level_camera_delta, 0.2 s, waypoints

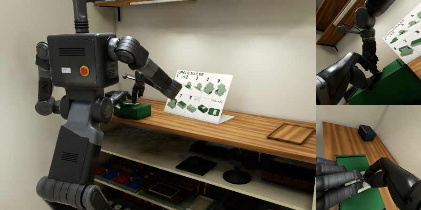R -165 460 1897, -17 99 -2, -15 -1 99, 0, tips 15 42 124, 23 49 125, 6 46 123, -10 43 56, -22 42 51. L -199 444 1847, 48 52 71, -34 86 -39, 27, tips 15 -24 124, 24 -65 125, 6 -66 125, -10 -41 61, -22 -40 56. Base. Camera 1367, -1 25 97, 100 3 0

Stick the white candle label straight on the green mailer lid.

R501507498499499500500t502517493i499493497m499497498r500500500l501499501 L499500500500500500501t499501501i500500500m500500500r500500503l500500502 B500500500
